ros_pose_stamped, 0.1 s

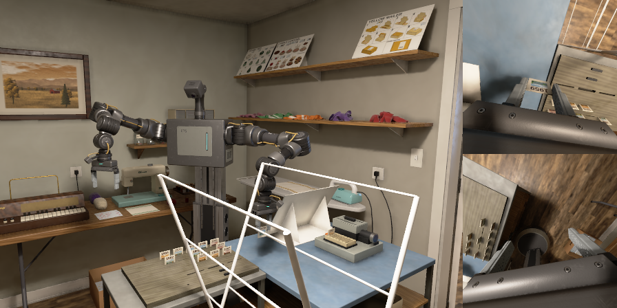R 580 -255 1146, 0 0 -100, 0 -100 0, 110. L 426 465 965, 3 -2 -100, 78 -62 4, 49. Base. Camera 1836 760 1502, -94 -30 -14, -30 95 0
right_pose: {position: {x: 0.5797, y: -0.2554, z: 1.1456}, orientation: {x: -1.000, y: 0.000, z: 0.001, w: 0.000}}
right_gripper: {position: 0.1100}
left_pose: {position: {x: 0.4265, y: 0.4650, z: 0.9648}, orientation: {x: 0.901, y: 0.434, z: 0.008, w: 0.016}}
left_gripper: {position: 0.0491}
base: {forward: 0.0000, left: 0.0000, turn_left: 0.000}

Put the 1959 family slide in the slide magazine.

right_pose: {position: {x: 0.5798, y: -0.2555, z: 1.1457}, orientation: {x: -1.000, y: 0.000, z: 0.001, w: 0.000}}
left_pose: {position: {x: 0.4056, y: 0.5207, z: 0.9646}, orientation: {x: 0.901, y: 0.434, z: 0.012, w: 0.018}}
left_gripper: {position: 0.0452}
